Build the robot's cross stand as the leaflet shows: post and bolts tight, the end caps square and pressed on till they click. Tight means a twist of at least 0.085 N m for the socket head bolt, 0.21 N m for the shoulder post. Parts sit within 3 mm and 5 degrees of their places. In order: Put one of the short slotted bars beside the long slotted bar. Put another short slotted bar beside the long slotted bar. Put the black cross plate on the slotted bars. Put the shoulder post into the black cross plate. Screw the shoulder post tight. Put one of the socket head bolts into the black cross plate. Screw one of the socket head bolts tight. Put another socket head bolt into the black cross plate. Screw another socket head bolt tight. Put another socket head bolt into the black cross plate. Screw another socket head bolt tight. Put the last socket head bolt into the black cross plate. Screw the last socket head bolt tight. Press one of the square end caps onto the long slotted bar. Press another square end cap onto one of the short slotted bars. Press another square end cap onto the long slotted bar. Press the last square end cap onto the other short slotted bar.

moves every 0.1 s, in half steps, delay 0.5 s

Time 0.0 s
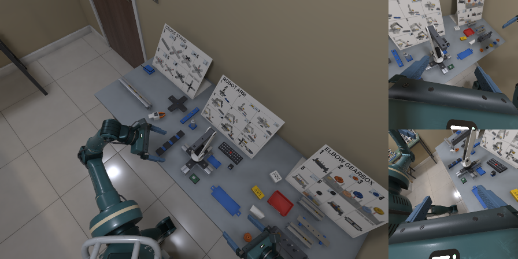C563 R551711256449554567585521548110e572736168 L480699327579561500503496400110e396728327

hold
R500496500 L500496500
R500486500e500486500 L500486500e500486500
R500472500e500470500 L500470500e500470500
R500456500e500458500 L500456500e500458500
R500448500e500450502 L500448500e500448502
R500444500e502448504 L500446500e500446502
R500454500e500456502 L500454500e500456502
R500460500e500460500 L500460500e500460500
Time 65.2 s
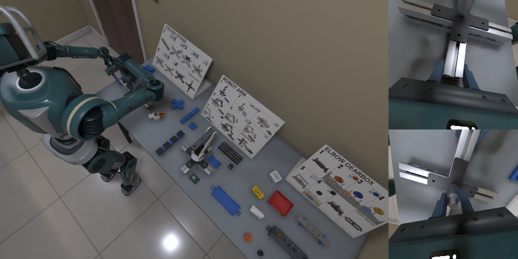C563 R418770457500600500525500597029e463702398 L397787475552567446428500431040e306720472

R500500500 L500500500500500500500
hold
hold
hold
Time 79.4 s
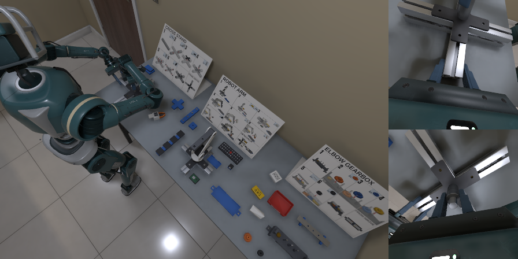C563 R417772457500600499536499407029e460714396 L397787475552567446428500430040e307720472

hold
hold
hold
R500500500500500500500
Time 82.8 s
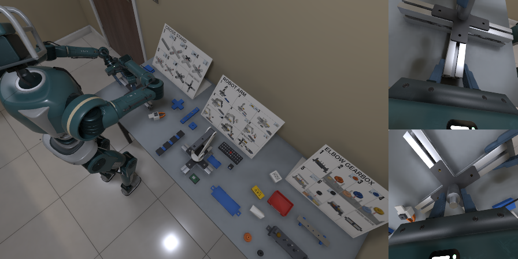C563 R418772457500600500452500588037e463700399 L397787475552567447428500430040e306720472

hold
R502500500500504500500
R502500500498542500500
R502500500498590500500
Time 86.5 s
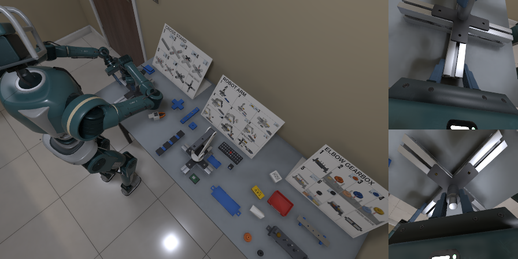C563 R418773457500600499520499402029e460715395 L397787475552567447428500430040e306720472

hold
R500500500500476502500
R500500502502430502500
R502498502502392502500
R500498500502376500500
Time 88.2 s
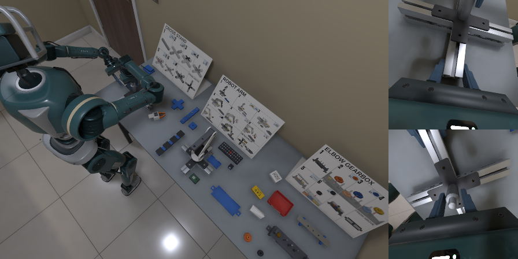C563 R418772457500600500573500568037e463705398 L397787475552567447428501430040e306720472

R502500500500374500500
R500500500500376500500
R500500500502390500500
R500500500502420500500
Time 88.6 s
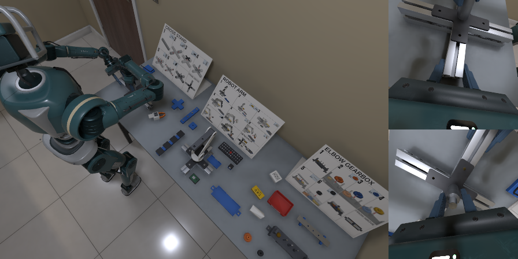C563 R418772457500600500493500600037e463702399 L397787475552567447428501430040e306720472

R500500500500454502483
hold
R500500500500496500500
hold
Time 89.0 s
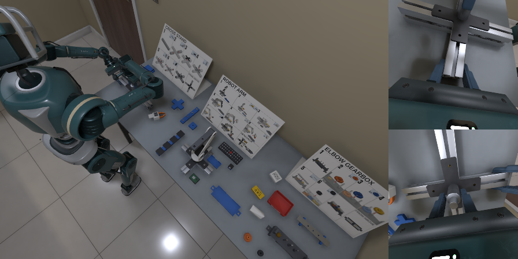C563 R418772457500600500418500557037e463699400 L397787475552567447428501430040e306720472

R502500500500522498500
R502500500498570500500
R502500500498608500500
R502500500498624498500
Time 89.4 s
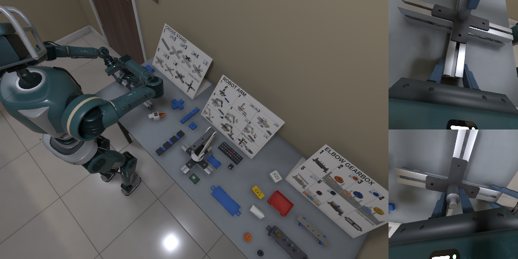C563 R418772457499600500405499531029e463698400 L397787475552567447428500430040e306720472

R500500500498626498500
R500500500498626500500
R500500500498626500500
R500500500498626500500
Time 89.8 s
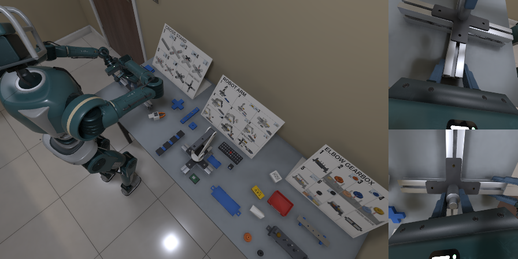C563 R418772457499600500419499559029e463699400 L397787475552567447428500430040e306720472

R500500500498626500500
R500500500498626500500
R500500500498626500500
R500500500498626502500
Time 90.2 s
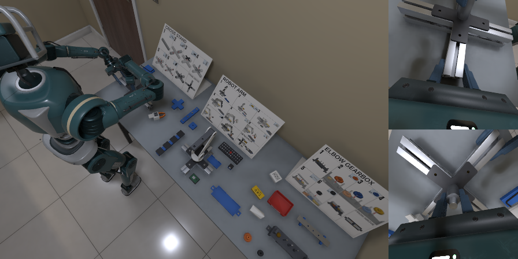C563 R418772457500600500495500600029e463701399 L397787475552567446428500430040e306720472

R500500500498626502500
R500500500500626502500
R500500502500626500500
R500500502500626502500
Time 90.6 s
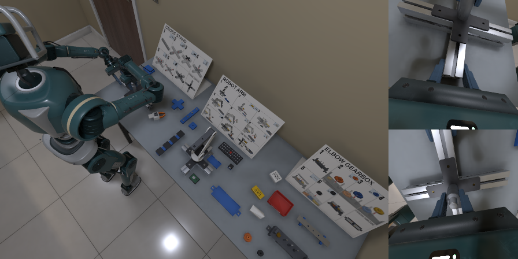C563 R418772457500600500575500566029e463705398 L397787475552567446428500430040e306720472

R502500502500626502500
R502500502500626502500
R502500502500610502500
R502500502500578502500
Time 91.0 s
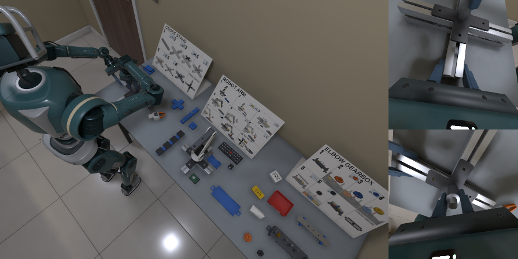C563 R418773457500600500598499482029e462708397 L397787475552567446428500430040e307720472

R502500500502546502500
R502500500502520502500
hold
hold
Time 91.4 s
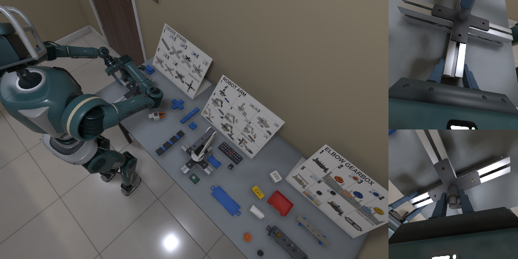C563 R418773457501600499548499412029e461713396 L397787475552567446428500430040e306720472

R500500500500500500500
hold
hold
hold
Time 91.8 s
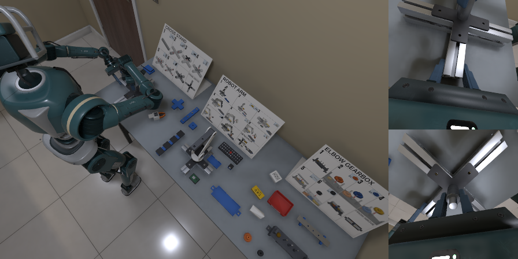C563 R418773457501600499521499402029e460715395 L397787475552567446428500430040e306720472

R500500500500500500500
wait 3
R500500500500500500510
R500500500500500500508
hold
hold
R500500500500490502500
R500500500500448502500
R502500500502404502500
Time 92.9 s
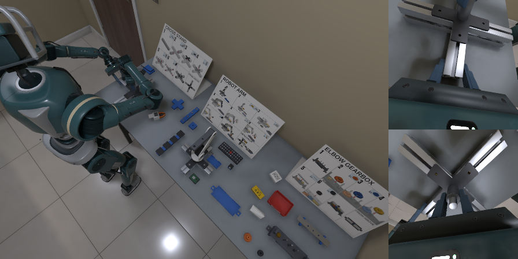C563 R417773457501600499520499402029e460715395 L397787475552567447428500430040e306720472

R502500502502380502500
R500500500502376500500
R500500502502374500500
R500500500500374500500
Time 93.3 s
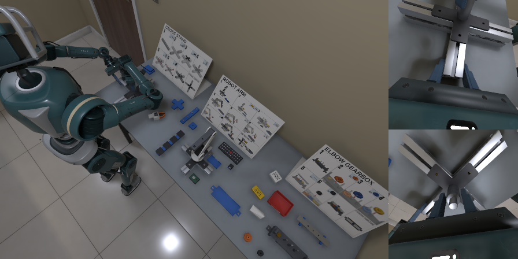C563 R418773457500600499522499402037e460715395 L397787475552567447428501430040e306720472

R500500500500374500500
R498500498502374500500
R500500500502374502500
R500500500500376502500
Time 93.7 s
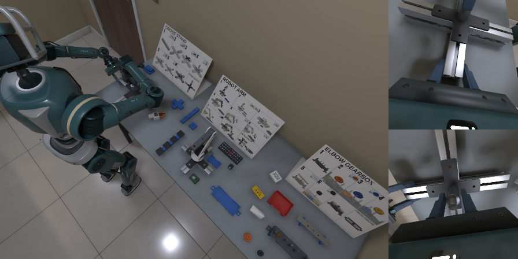C563 R418773457500600500584500445037e462711396 L397787475552567447428501430040e306720472

R500500502502376500500
R498500500502374500500
R500500500502374500500
R500500500500374500500
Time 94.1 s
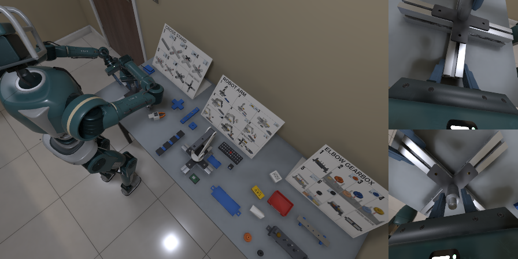C563 R418773457500600500595500532037e462707398 L397787475552567447428501430040e306720472

R500500500500374500500
R500500500502376500500
R500500500502376502500
R502500500500380500500
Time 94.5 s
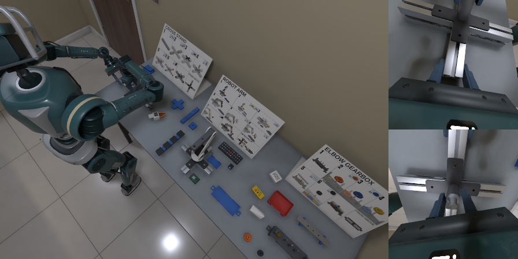C563 R418773457500600500535500594037e463703398 L397787475552567447428501430040e306720472

R502500500500408500500
R498500500500440500483
R500500500500472500500
R500500500500490500500
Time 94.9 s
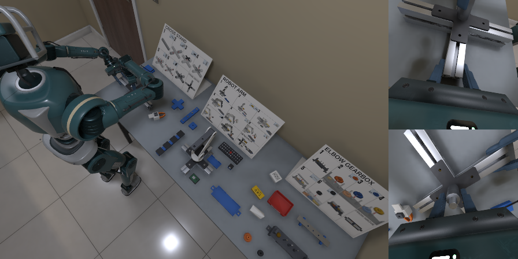C563 R418773457500600500448500586037e463700400 L397787475552567447428500430040e306720472

hold
R502500500500508500500
R502500500500550500500
R502500500498598500500
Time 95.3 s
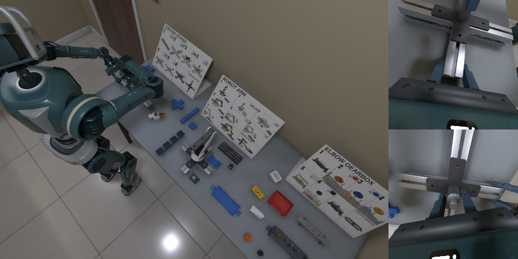C563 R418773457500600500406500535032e463698400 L397787475552567447428500430040e306720472

R502500500498622500500
R502500500498626500500
R502500500498626498500
R500500500498626500500
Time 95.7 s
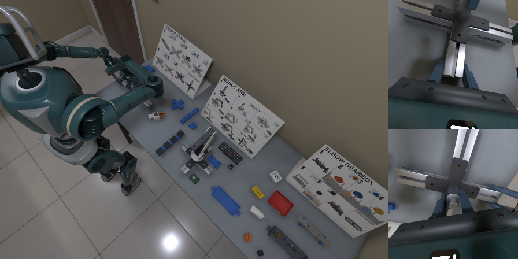C563 R418773457500600500405500532029e463698400 L397787475552567447428500430040e306720472

R500500500498626500500
R500500500498626500500
R500500500498626500500
R500500500498626500500
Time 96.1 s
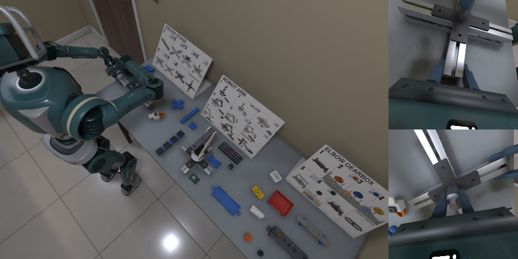C563 R418773457499600500454500589029e463700399 L397787475552567446428500430040e306720472

R500500500498626502500
R500500500498626502500
R500500500500624502500
R500500500500624502500
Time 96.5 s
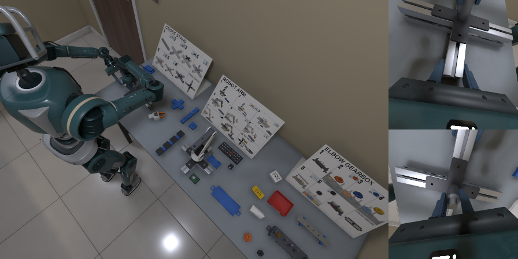C563 R418773457500600500542500591029e463703399 L397787475552567446428500430040e306720472

R500500500500626502500
R502500500500626502500
R502500500500626502500
R502500500500620502500
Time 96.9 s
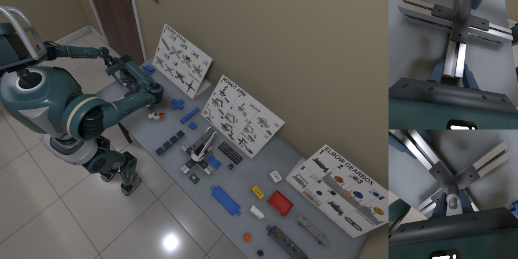C563 R418773457500600500597500524029e462707398 L397787475552567446428500430040e307720472

R502500502500592502500
R502500502500560502500
R502500500502530502500
hold
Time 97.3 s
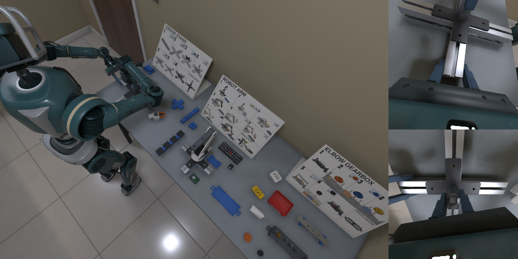C563 R418773457501600500580499440029e461711396 L397787475552567446428500430040e306720472

hold
hold
R500500500500500500500
hold
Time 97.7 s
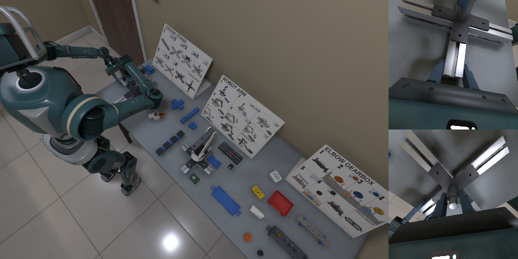C563 R418773457501600499525499403029e460715395 L397787475552567446428500430040e307720472

hold
hold
R500500500500500500500
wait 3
R500500500500500500510
R500500500500500500508
hold
hold
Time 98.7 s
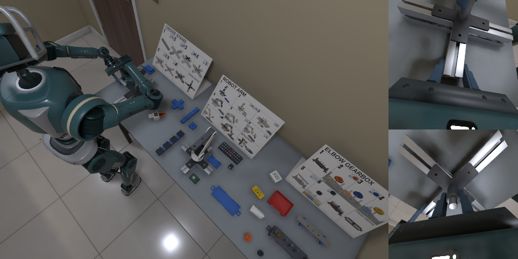C563 R418773457501600499520499402029e460715395 L397787475552567447428500430040e306720472

R498500500500488502500
R500500500500444502500
R502500500502400502500
R502500502502378502500
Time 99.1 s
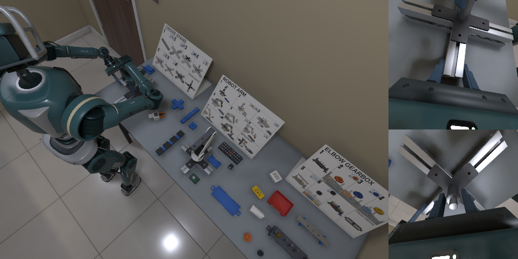C563 R418773457501600499520499402037e460715395 L397787475552567447428501430040e306720472

R500500500500374500500
R500500502502374500500
R500500500502374500500
R500500500502374500500
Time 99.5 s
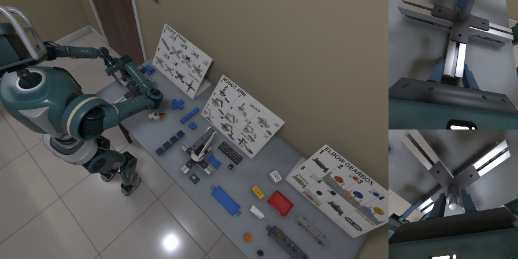C563 R418773457500600499544499410037e460714395 L397787475552567447428501430040e306720472

R500500500500374500500
R500500500500376502500
R500500500500376502500
R500500500502374500500
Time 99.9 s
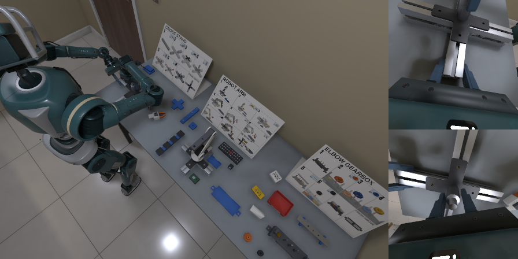C563 R418773457500600500598500478037e462710397 L397787475552567447428501430040e306720472

R498500500502374500500
R500500500502374500500
R500500500500374500500
R500500500500374500500
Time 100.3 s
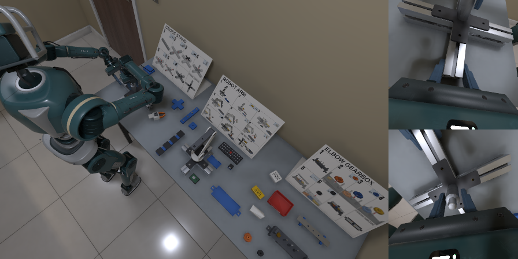C563 R418773457499600499578501562037e462706398 L397787475552567447428501430040e306720472

R500498500502374502500
R500500500502376502500
R500500500500382500500
R500500500500412500500
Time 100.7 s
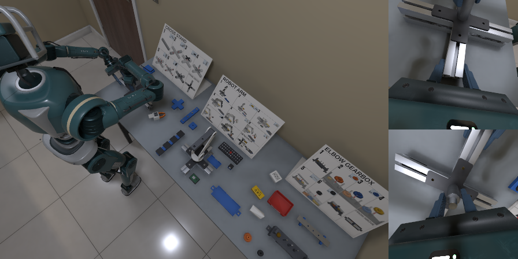C563 R418773457500600500499500600037e463702399 L397787475552567447428501430040e306720472

R500500500500444500483
R500500500500474500500
hold
hold
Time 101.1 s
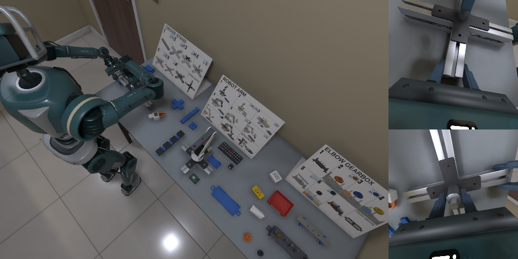C563 R418773457499600500422499562037e463700399 L397787475552567447428501430040e306720472

R502500500500512500500
R502500500500554500500
R502500500500600500500
R502500500498622498500
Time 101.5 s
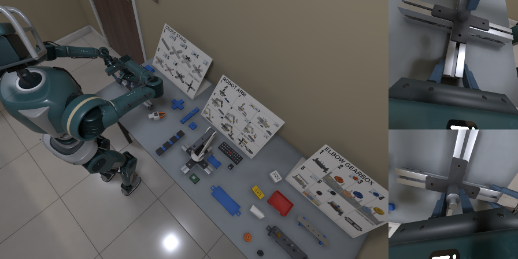C563 R418773457499600500405500531029e463698400 L397787475552567447428500430040e306720472

R500500500498626500500
R500500500498626500500
R500500500498626500500
R500500500498626500500
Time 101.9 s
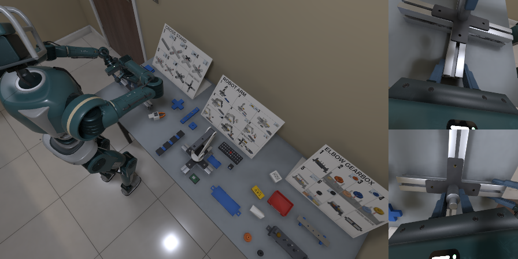C563 R418773457499600500415500553029e463699400 L397787475552567447428500430040e306720472

R500500500498626500500
R500500500498626500500
R500500500498626500500
R500500500498626500500
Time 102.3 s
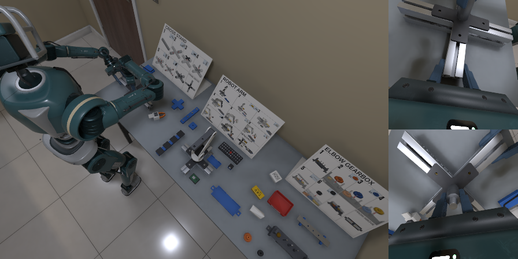C563 R418773457500600500489500599029e463701399 L397787475552567446428500430040e306720472

R500500500498626502500
R500500500498626502500
R500500500500626502500
R500500500500626502500
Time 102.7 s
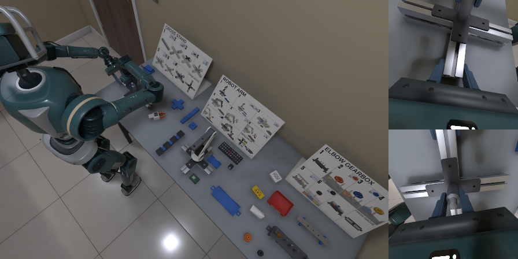C563 R418773457500600500571500571029e463704398 L397787475552567446428500430040e306720472

R500500502500626502500
R502500502500626502500
R502500502500618502500
R502500502500588502500
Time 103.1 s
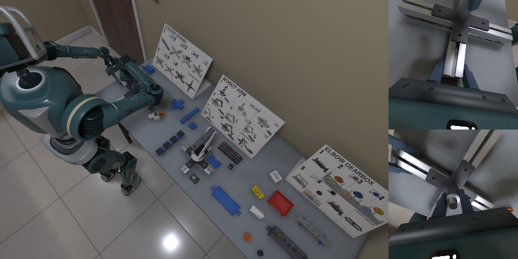C563 R418773457500600499599500489029e462708397 L397787475552567446428499430040e307720472

R502500502502556502510
R502500500502526502508
hold
R498500500500500502500
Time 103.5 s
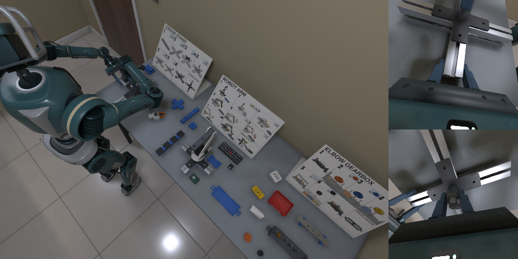C563 R418773457501600499553499415029e461713396 L397787475552567446428500430040e307720472

hold
hold
R500500500500492500500
R500500500500450500500
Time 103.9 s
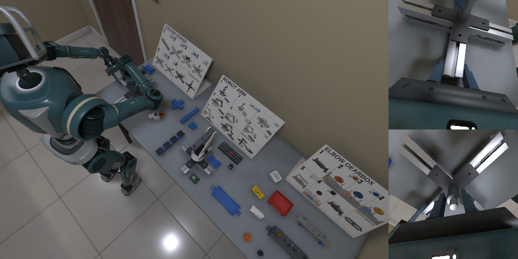C563 R418773457500600500521500402037e460715395 L397787475552567447428501430040e306720472

R500500500502404500500
R500500500502380500500
R500502498502376500500
R500500500502374500500
R500500500500374500500
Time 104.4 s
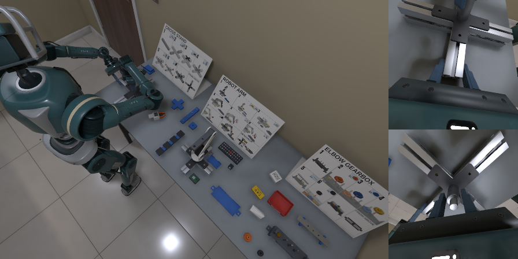C563 R418773457500600500523500403037e460715395 L397787475552567447428501430040e306720472

R498498502500374500500
R498500500500376500500
R500500500502376502500
R500500498502374502500
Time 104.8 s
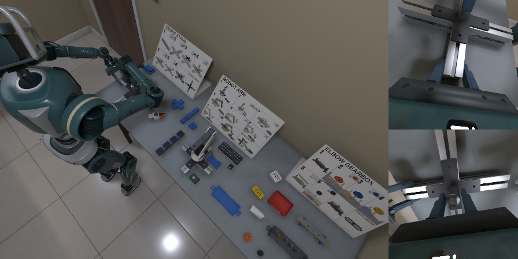C563 R418773457500600500584500445037e462711396 L397787475552567447428501430040e306720472

R500500500502374500500
R500500500500374500500
R500500502500374500500
R500500500502374500500
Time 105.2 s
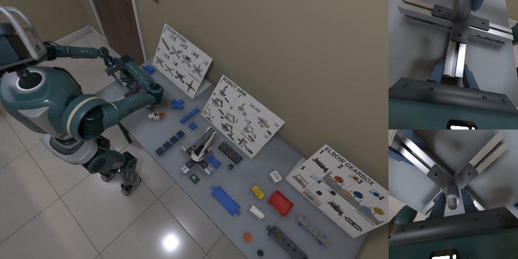C563 R418773457500600500595500531037e462707398 L397787475552567447428501430040e306720472

R500500500502374500500
R500500500502376502500
R500500500500376500500
R500500500500380500500
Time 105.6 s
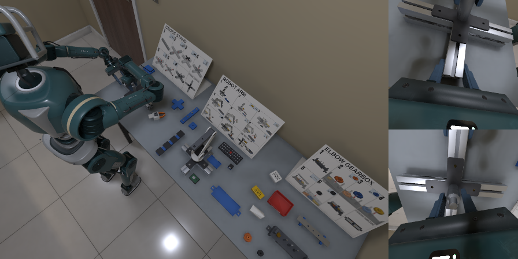C563 R418773457500600500535500594037e463703399 L397787475552567447428501430040e306720472

R500500500500408500500
R500500500500440500483
R500500500500472500500
R500500500500490500500
